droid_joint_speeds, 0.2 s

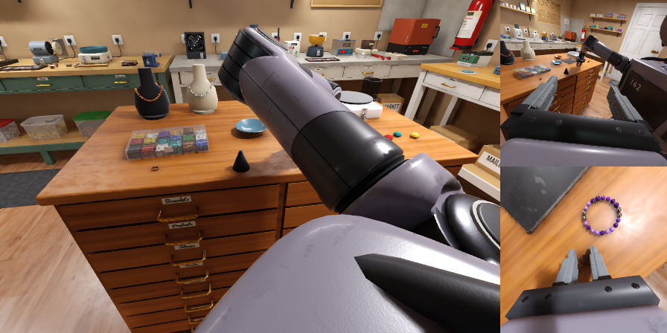R joints 111 18 107 86 78 46 -25, 320 -720 17, 10 -42 -90, -98 -22 -1, 26. L joints 55 27 -12 97 -59 84 -37, 422 118 272, -15 -99 -7, -99 16 -2, 94. Torso joints 305. Camera 110 -72 369, 49 -68 -55, -81 -59 0

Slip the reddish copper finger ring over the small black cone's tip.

[0.11, -0.15, -0.14, 0.09, -0.10, 0.12, 0.08, 1.00, -0.01, 0.01, 0.01, 0.00, 0.01, 0.01, -0.01, 0.00, 0.000]
